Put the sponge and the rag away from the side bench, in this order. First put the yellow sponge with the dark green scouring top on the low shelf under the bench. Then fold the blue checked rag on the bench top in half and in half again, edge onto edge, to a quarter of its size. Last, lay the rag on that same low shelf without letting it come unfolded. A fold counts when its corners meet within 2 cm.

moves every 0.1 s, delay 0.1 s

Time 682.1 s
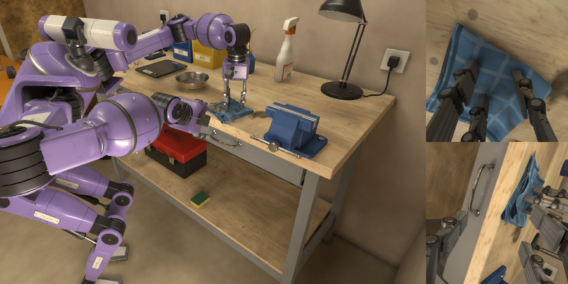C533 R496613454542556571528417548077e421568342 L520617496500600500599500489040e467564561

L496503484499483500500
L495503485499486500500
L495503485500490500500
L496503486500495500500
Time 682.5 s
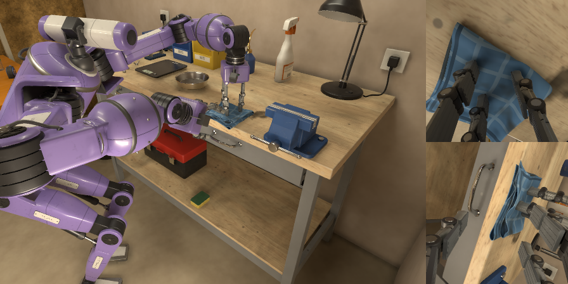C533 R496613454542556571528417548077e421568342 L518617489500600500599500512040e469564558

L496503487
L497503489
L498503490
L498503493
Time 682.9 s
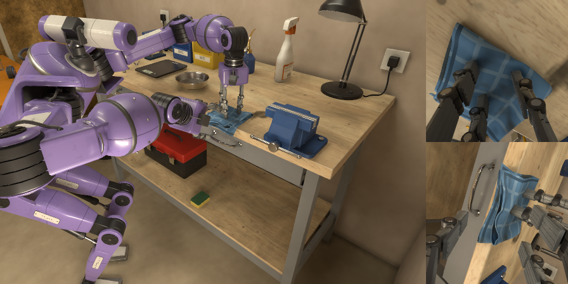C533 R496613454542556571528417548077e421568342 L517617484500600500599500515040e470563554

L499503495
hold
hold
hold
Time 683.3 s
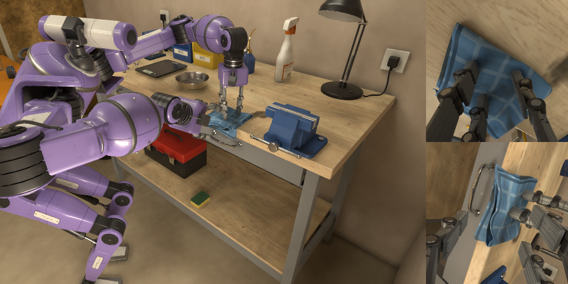C533 R496613454542556571528417548077e421568342 L516617483500600500599500515040e470563553

hold
hold
hold
R500500499510512516500 L499503499
R500500499519524531500 L498503498
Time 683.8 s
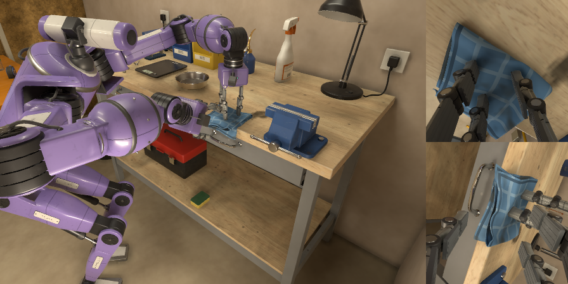C533 R496613454542556571532417546077e421568342 L516617483500600500599500515040e470563553

R501500500521528536500 L498503497
R500501501521528537500 L498503497500500500500
R500501500521528537500
R500500500521528536500
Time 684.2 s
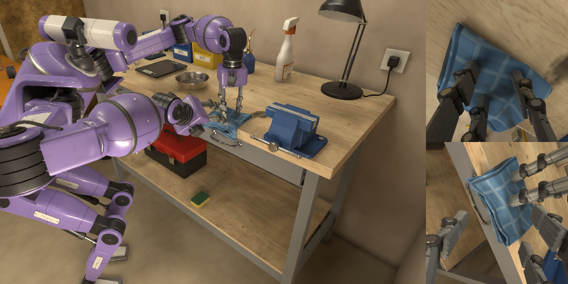C533 R496613454542556572583444496077e421568342 L515617482500600500599500515040e471563553

R501500500521529536500
R500500500522529536500
R500500500522529536500
R500500500521528536500
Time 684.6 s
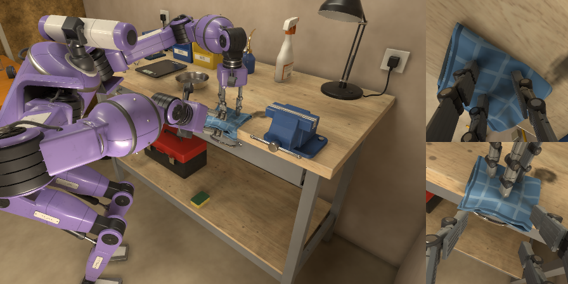C533 R496613453542556572585503448077e421568342 L515617482500600500599500515040e471563553

R500500500521528536500 L499500500
R501500500522528537500 L500495500
R500500500522528537500 L501487501
R500500500521529536500 L502479502
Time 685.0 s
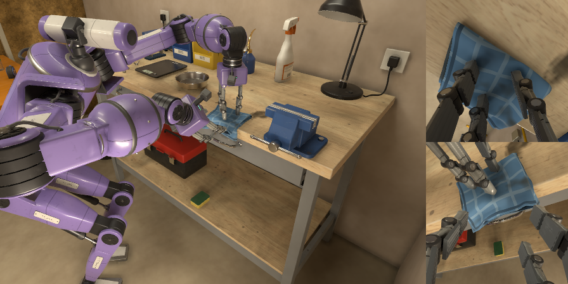C533 R496613453541556572538561431077e421568342 L515615482500600500599500515040e470563553

R500500500521529536500 L501470506499501499500
R500501501520527533500 L499464510499502499500
R503507506513519520500 L493465519499505497500
R505513511506512505497 L486469526498509495500
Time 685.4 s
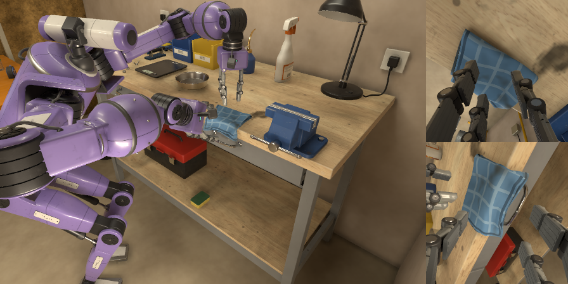C533 R496614454543555571474583451077e421569342 L515602485501600499599499512040e468558553

R507516516503509499497 L483475530497510495500e477489534
R508516519503508498497e525511508 L483479528497510495500e477492533
R510514518503507498500e527512509 L483480528498510495500
R511508516502505498500e524514508 L481478531498511495500
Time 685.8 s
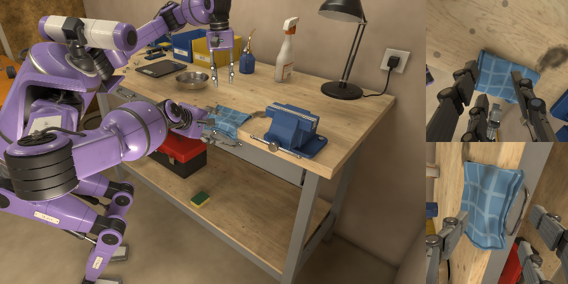C533 R500621461552551568469586459074e430573344 L508591498510599494599490497040e459554568

R511504515 L478476534497512495500
R511502515 L477475535497513494500
R511502513 L478476535497513494500
R509501510 L478476535497512494500
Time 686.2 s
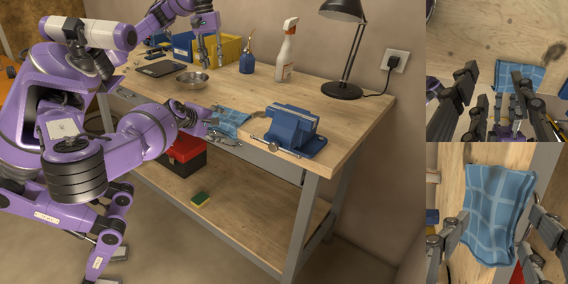C533 R505623468555550567468587461074e440578348 L498580513518598487596480480040e446554583

R506501506 L480478532497511495500
R502500503 L484482525498509496500
L490489516499506498500
L496495507
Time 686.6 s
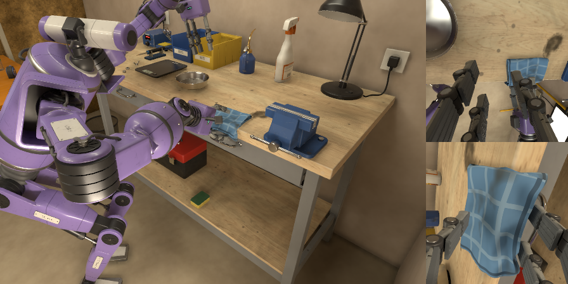C533 R507623470555550567469587461074e444580350 L490571526523595480590471466040e432556594

L499499501500501500500
hold
hold
R499499498500500500497
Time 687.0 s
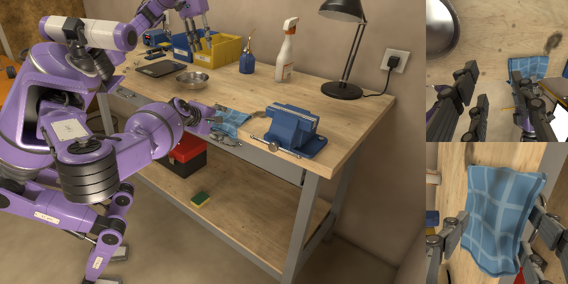C533 R507623470555550567469587461074e444580350 L489570527523595479589470465040e430556595

R497497496
R495495495501500500494
R495494494500500500489
R495494494
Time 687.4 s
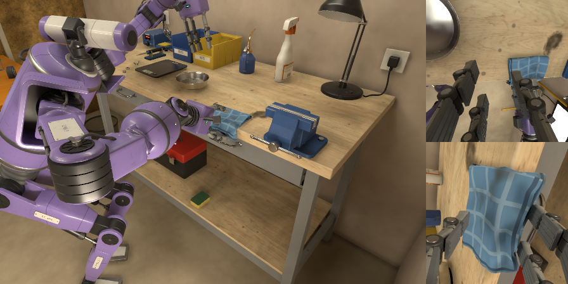C533 R505621468555550567468587462072e442579349 L489570526523595479589471465040e430556595

R496493495500500500492
R497492497
R498492498500500500494
R501493500
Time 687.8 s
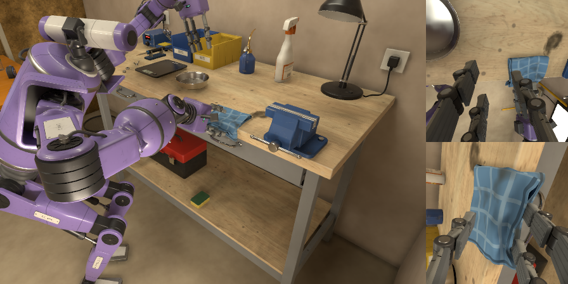C533 R503618467555550567468587461056e439576348 L489570526523595479589471465040e430556595

R502495502500500500495
R503496503
R503497503500500500497
R503499503
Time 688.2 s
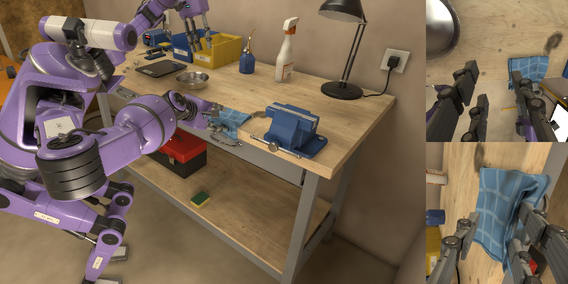C533 R504616467555550567468587461046e439576348 L490570526523595479589471465040e430556595

R502500503
hold
R501500500
hold
hold
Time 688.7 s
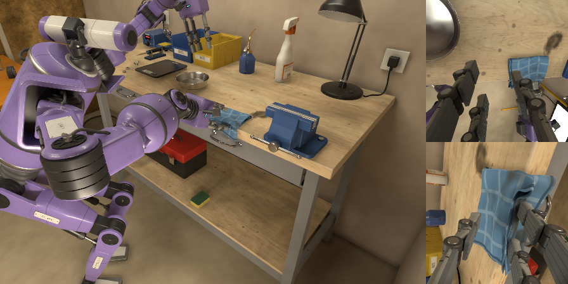C533 R505616468555550567468587461045e441576349 L489570526523595479589471465040e430556595

hold
L503503497501504500500
L505506493502509500496
L507509490502513500500e509499494
L509510487503516500493e511499493
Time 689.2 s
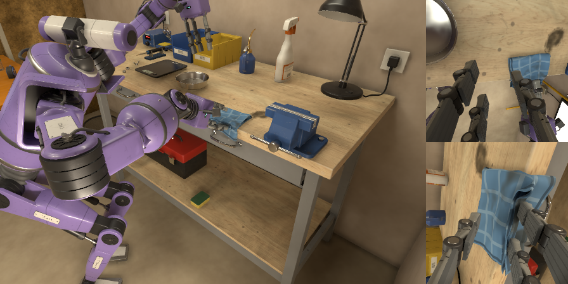C533 R505616468555550567468587461045e440576349 L491572525522595479586471459040e432556594

L510510486503517500500
L510511486503517499500
L509512486503518499497
L509511486503518499494
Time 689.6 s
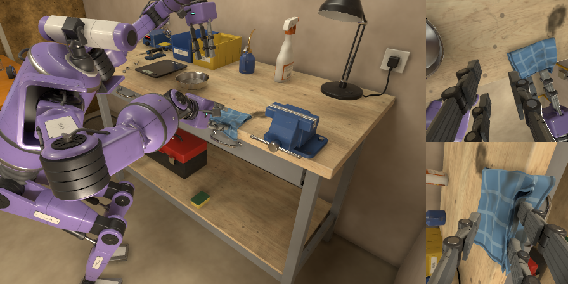C533 R505616468555550567468587461045e441576349 L495576519517596479573473437033e438557590

L509510486504517499500
L509511486504517499497
L510511486503518500500
L510511487503518500497
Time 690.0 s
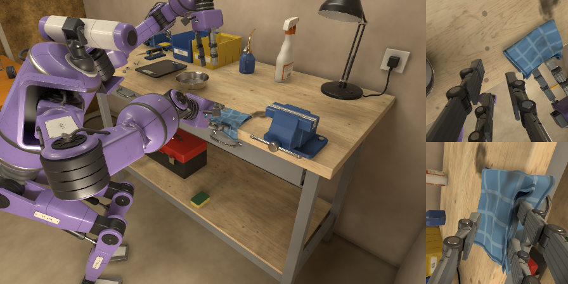C533 R505616468555550567468587461045e441576349 L499581513512597480552477418025e445558585

L509511486503517499500
L509510486503517499497e513501487
L509511486503517499500
L509511486504517499497
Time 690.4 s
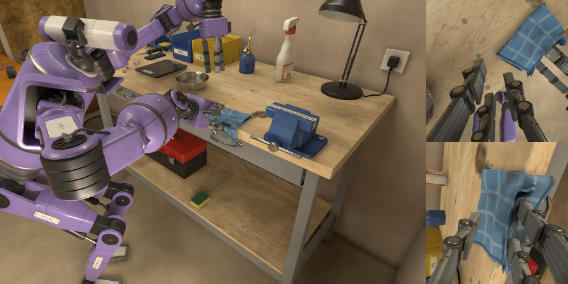C533 R505616468555550567468587461045e441576349 L503586507507598482528481406019e452560579

L510511486504518499500
L510511487503518500497
L509511487503517500500
L509511486503517499497
